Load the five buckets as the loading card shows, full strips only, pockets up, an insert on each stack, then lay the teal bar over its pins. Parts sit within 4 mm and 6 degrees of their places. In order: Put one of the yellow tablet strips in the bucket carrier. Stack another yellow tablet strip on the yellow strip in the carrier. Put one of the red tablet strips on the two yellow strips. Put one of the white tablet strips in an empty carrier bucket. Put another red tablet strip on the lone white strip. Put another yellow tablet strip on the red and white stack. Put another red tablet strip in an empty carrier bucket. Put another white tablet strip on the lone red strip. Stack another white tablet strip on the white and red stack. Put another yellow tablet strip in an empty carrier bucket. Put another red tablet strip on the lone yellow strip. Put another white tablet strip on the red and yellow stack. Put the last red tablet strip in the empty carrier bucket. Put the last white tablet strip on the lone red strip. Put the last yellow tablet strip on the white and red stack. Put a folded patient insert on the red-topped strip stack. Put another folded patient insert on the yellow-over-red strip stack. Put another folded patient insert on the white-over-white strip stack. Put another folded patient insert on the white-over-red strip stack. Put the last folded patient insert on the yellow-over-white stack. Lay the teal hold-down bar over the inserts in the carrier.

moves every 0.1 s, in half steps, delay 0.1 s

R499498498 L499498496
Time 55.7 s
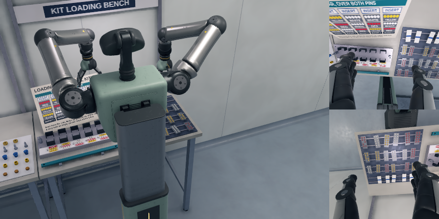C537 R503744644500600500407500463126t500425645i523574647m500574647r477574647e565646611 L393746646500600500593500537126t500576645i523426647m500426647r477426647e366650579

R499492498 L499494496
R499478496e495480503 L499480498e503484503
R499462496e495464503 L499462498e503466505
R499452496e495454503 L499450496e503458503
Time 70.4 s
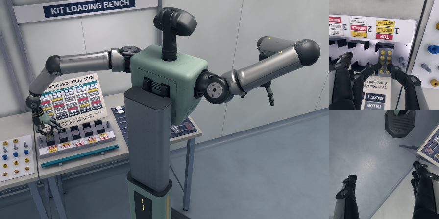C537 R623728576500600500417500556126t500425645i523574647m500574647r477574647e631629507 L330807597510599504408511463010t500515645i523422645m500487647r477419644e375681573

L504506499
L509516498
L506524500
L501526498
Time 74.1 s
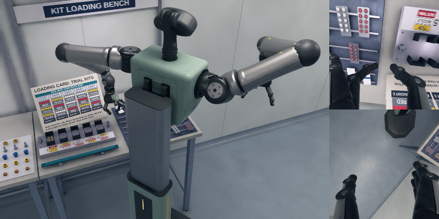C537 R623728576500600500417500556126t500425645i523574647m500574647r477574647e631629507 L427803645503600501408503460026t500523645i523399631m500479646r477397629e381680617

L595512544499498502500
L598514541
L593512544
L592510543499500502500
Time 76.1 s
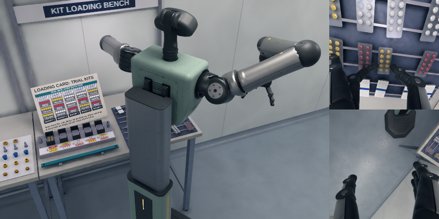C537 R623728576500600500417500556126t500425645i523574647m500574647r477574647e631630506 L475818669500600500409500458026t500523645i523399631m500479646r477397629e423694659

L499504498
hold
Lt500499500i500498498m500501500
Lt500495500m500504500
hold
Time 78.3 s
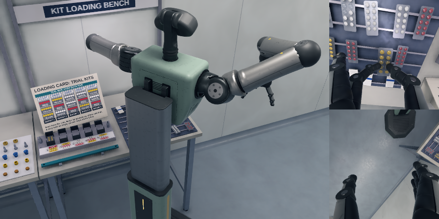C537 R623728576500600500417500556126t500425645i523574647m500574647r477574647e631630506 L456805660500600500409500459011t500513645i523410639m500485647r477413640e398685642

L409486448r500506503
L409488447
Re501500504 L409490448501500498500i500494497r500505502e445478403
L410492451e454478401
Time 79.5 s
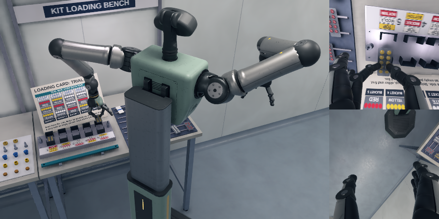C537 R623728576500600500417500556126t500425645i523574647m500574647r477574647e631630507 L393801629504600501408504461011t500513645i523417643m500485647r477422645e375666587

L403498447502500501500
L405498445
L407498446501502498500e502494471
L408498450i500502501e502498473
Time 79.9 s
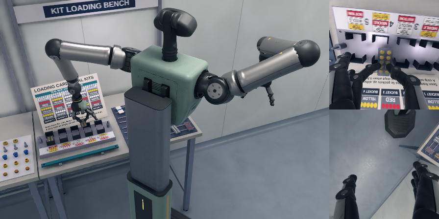C537 R623728576500600500417500556126t500425645i523574647m500574647r477574647e631630507 L372801618504600501408504462011t500513645i523420644m500485647r477422645e375663579

L406498450
L405498447502500501500
L404498449
L408500450501502498500
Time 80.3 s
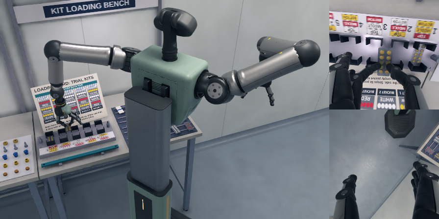C537 R623728576500600500417500556126t500425645i523574647m500574647r477574647e631630507 L351801607505600502407506462011t500513645i523421645m500485647r477422645e375664576

L413506454
L419512458e496542501
L448520472e498552487
L475526484e498552479
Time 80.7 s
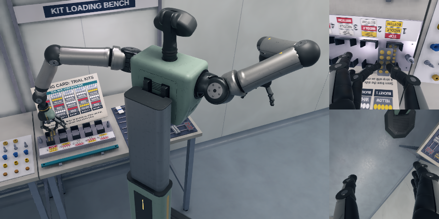C537 R623728576500600500417500556126t500425645i523574647m500574647r477574647e631630507 L332803598507600502407507464011t500513645i523421645m500485647r477422645e374673576

L492518491e500532487
Le501510496
L502498499
hold
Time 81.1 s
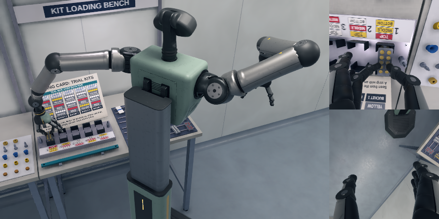C537 R623728576500600500417500556126t500425645i523574647m500574647r477574647e631630507 L330806597506600502407507463011t500513645i523421645m500485647r477422645e375678574

L502500499
L502506499
L504516499502498501500e499522489
L504522499e503532484
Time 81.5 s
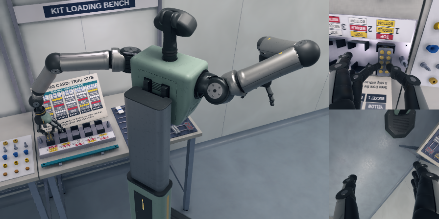C537 R623728576500600500417500556126t500425645i523574647m500574647r477574647e631630507 L331808597506600502407506463011t500513645i523421645m500485647r477422645e375680573

L502526499e501540490
L500522500e504534495
L500518500e500528500
Le501516498
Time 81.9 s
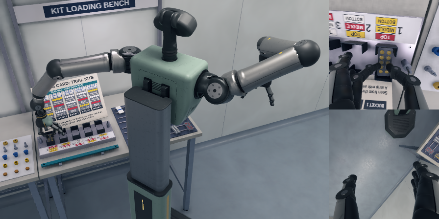C537 R623728576500600500417500556126t500425645i523574647m500574647r477574647e631630507 L331813597506600503407507463011t500513645i523421645m500485647r477422645e375687571

hold
hold
hold
L501498498t500489495i500498499m500519492r500498499
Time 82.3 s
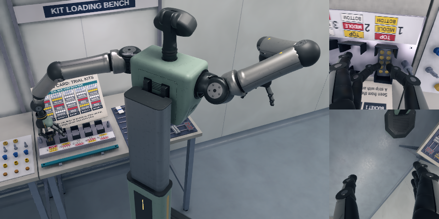C537 R623728576500600500417500556126t500425645i523574647m500574647r477574647e631630507 L331814597506600502407507463011t500513645i523421645m500485647r477422645e376688571

Lt500497498i500489494m500510496r500488494
Lt500505499i500486492m500498499r500484491
L501492498t500508500i500482487m500494500r500481487
L499474498t500509500i500485488m500492501r500486490
L504458499t500503501m500497501
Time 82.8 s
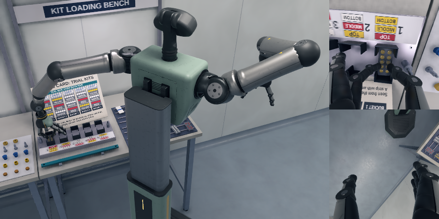C537 R623728576500600500417500556126t500425645i523574647m500574647r477574647e631630507 L331813597506600502407506463018t500518645i523406635m500483646r477405635e375685570

L527448506t500503500i500495496m500497500r500495496
L552448513
L576466518i500499500
L593484523500500500500
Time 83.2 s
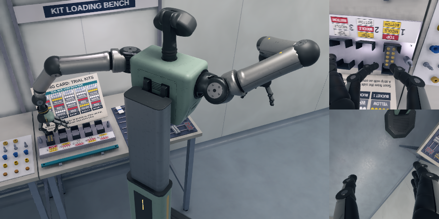C537 R623728576500600500417500556126t500425645i523574647m500574647r477574647e631629507 L338802599505600502407506463025t500522645i523398629m500479646r477398630e376674564

L598496527499500502500e503464497
L598500529e497452530
L603502526e496452543
L605500526500500500500e496464541
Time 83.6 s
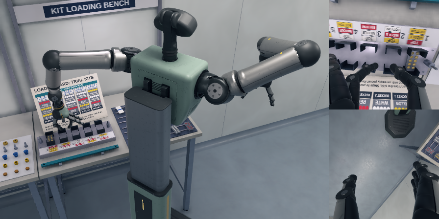C537 R623728576500600500417500556126t500425645i523574647m500574647r477574647e631630507 L360802605504600502407505463026t500523645i523397629m500479646r477398629e376665567

L604498528e496478543
L602498528500500500500e496494534
L604498528499500502500e496510528
L602498530e495516526
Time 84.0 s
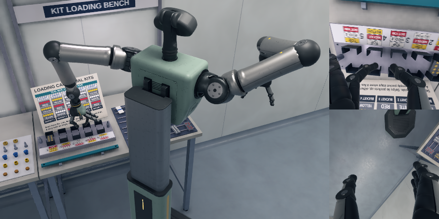C537 R623728576500600500417500556126t500425645i523574647m500574647r477574647e631630507 L383802611503600501407504462026t500523645i523398629m500479646r477397629e376663575

L600496527e495520538
L599496525498500499500e495526546
L600498527498500501500e495534559
L600500529e498534572
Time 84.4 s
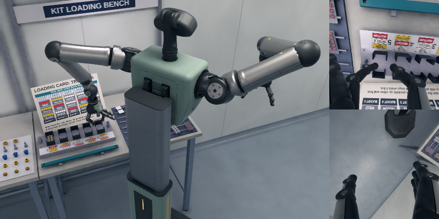C537 R623728576500600500417500556126t500425645i523574647m500574647r477574647e631630507 L406801617502600500407502462026t500523645i523398629m500479646r477397629e375669585

L598504527499500502500
L597510524e517530626
L597516524e537522652
L593522523499500502500e553532655
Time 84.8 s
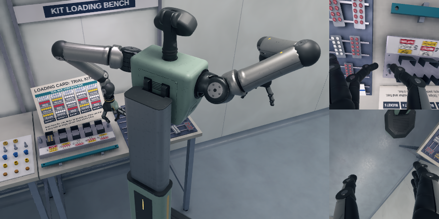C537 R623728576500600500417500556126t500425645i523574647m500574647r477574647e631630507 L428803623501600500407501462026t500523645i523398629m500479646r477397629e379675611

L591530524e565546642
L581536522
L555534510
L530528505500500500500
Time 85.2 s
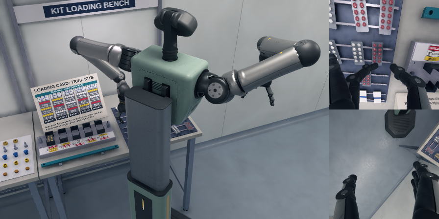C537 R623728577500600500417500556126t500425645i523574647m500574647r477574647e631630507 L447810628500600500407500462026t500523645i523398629m500479646r477397629e393685636

L511514499
hold
hold
hold
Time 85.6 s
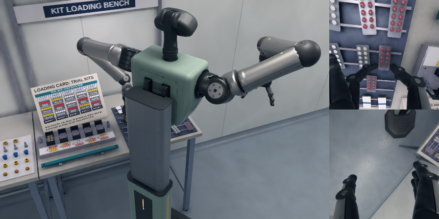C537 R623728576500600500417500556126t500425645i523574647m500574647r477574647e631630506 L449813628499600500408499462026t500523645i523398629m500479646r477397629e395687638

L500516500
L502532501
L501534498
L501526496
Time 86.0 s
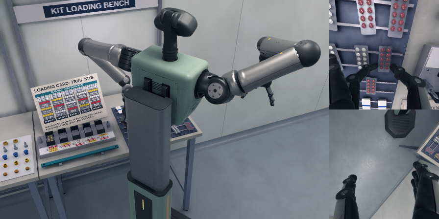C537 R623728576500600500417500556126t500425645i523574647m500574647r477574647e631630506 L449817629500600500407499462026t500523645i523398629m500479646r477397629e398690641

L501512498
hold
hold
Lt500499500m500501500
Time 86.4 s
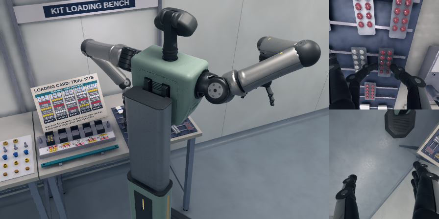C537 R623728576500600500417500556126t500425645i523574647m500574647r477574647e631630506 L449820628500600500407499462026t500523645i523398629m500479646r477397629e399691642

Lt500495500m500504500
hold
Lm500504500
Lt500501500m500504500
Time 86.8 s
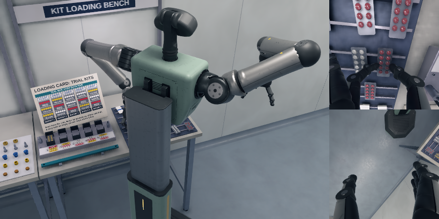C537 R623728576500600500417500556126t500425645i523574647m500574647r477574647e631630506 L449820629500600500407499462020t500519645i523398629m500481646r477397629e399691642

Lt500497499m500505498
Lt500495498i500502502m500507497r500502502
Lt500494498i500503503m500507497r500504503
Lt500494498i500504504m500506498r500504504
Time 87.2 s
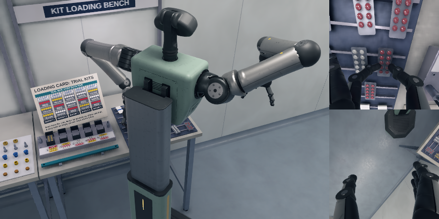C537 R623728576500600500417500556126t500425645i523574647m500574647r477574647e631630506 L449820628500600500407500462013t500516644i523399631m500486645r477399631e399691642

Li500504504m500507498r500504504
Lt500495499i500504503m500508498r500506505
Li500504503m500509497r500505504
Lt500493498i500504503m500510496
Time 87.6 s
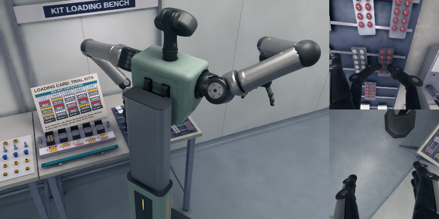C537 R623728576500600500417500556126t500425645i523574647m500574647r477574647e631630506 L449820628500600500407499462012t500515644i523404635m500487645r477406636e399691642

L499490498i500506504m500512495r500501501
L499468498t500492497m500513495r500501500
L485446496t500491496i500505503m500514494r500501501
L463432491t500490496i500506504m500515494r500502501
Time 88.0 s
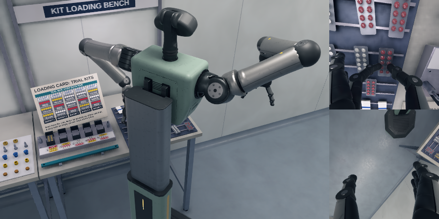C537 R623728577500600500417500556126t500425645i523574647m500574647r477574647e631630506 L448813628500600500407499462011t500516644i523410639m500487645r477408638e394687638

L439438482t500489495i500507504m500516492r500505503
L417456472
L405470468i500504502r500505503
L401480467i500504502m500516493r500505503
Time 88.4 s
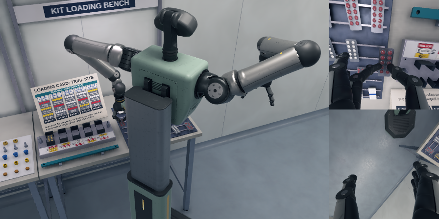C537 R623728576500600500417500556126t500425645i523574647m500574647r477574647e631630506 L431803624500600500407500462000t500511642i523417643m500496641r477413641e381673617

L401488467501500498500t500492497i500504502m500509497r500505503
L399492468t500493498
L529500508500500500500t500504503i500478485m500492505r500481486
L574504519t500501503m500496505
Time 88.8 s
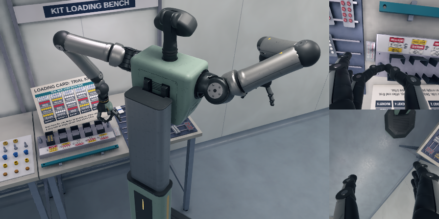C537 R622727576500600500417500556126t500425645i523574647m500574647r477574647e631630507 L419802620501600500408501462000t500510643i523416642m500496643r477414641e379666608

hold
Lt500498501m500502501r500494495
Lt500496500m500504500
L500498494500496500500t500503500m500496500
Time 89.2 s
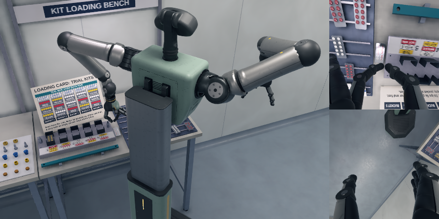C537 R623728577500600500417500556126t500425645i523574647m500574647r477574647e631630507 L424802622500600499407500462000t500510645i523398629m500493646r477397629e379668611

L501498498500482500500t500507500m500491500e499506498
L503498503502470501500t500511500m500488500
L505498504500466500500t500512500m500488500
L505500504500466500500t500512500m500488500
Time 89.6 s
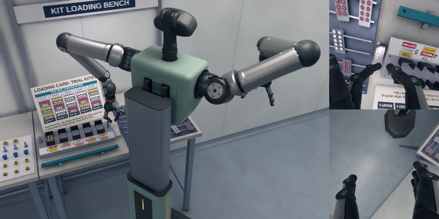C537 R623728576500600500417500556126t500425645i523574647m500574647r477574647e631630507 L424802622500600500416500445018t500519645i523397629m500483646r477397629e379669611

L501500502500464500500t500512500m500488500
L501500498500464500500t500513500m500488500
L502500499500466500500t500513500m500488500
L502500499500466500500t500513500m500488500e499508498
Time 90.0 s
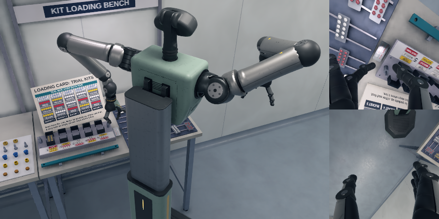C537 R623728576500600500417500556126t500425645i523574647m500574647r477574647e631630507 L425802623500600500434500425046t500532645i523397629m500469647r477397629e379669612

L502500501500464500500t500513500m500488500
L503500503500466500500t500513500m500488500
L503500503500466500500t500511500m500490500
L503500503500466500500
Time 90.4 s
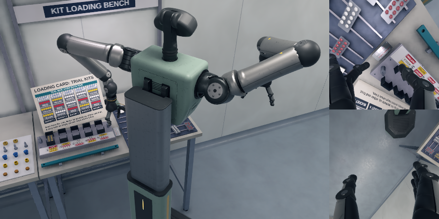C537 R623728576500600500417500556126t500425645i523574647m500574647r477574647e631630507 L425802623500600499457499410074t500546645i523397629m500455647r477397629e379670611

L502500501500466500500
L502500501500466500500
L502500501500466500500
L502500501502464501500e499508498
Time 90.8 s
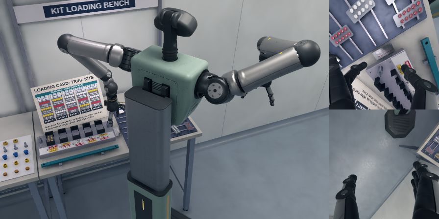C537 R623728576500600500417500556126t500425645i523574647m500574647r477574647e631630507 L426803624500600499482499402080t500550645i523397629m500452647r477397629e380671612

L502500501501464502500
L502500501500466500500
L502500501500466500500
L502500501500466500500
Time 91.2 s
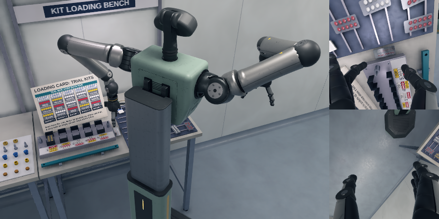C537 R623728576500600500417500556126t500425645i523574647m500574647r477574647e631630507 L426803625500600499510499400080t500550645i523397629m500452647r477397629e379672612

L502502501500466500500
L501504502500468500500
L501508502500478500500
L502518501500488500500
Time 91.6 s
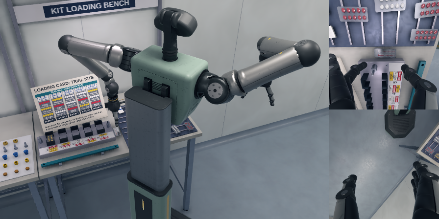C537 R623728576500600500417500556126t500425645i523574647m500574647r477574647e631630507 L427804626500600499532499405080t500550645i523397629m500452647r477397629e380673614

L500538500
L498552499e528524560
L498548499e527522558
L501534496e518518539
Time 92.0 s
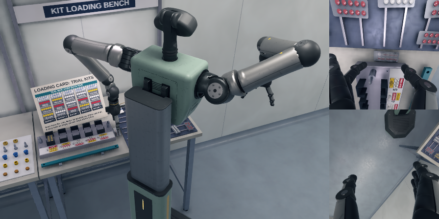C537 R623728576500600500417500556126t500425645i523574647m500574647r477574647e631630507 L427814626500600499534499406080t500550645i523397629m500452647r477397629e385678625

L501514496
hold
L499498496
hold
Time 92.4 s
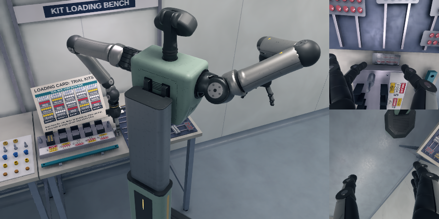C537 R623728576500600500417500556126t500425645i523574647m500574647r477574647e631630506 L427816626500600499534499406080t500550645i523397629m500452647r477397629e386679626

L501504498
L502516501
L504528499
L505528497
